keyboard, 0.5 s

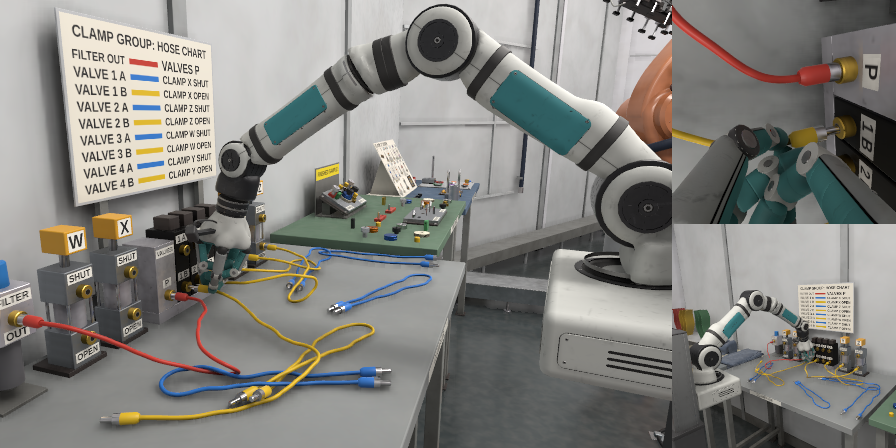R -236 332 942, -26 96 1, -16 -6 99, 13, tips 0 -8 146, -20 7 93, 15 22 147, -6 7 148, 12 4 124. Base. Camera 393, 0 22 98, 100 -1 0

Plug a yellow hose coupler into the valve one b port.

> a3 w1 x13 middle -1 -1 -1
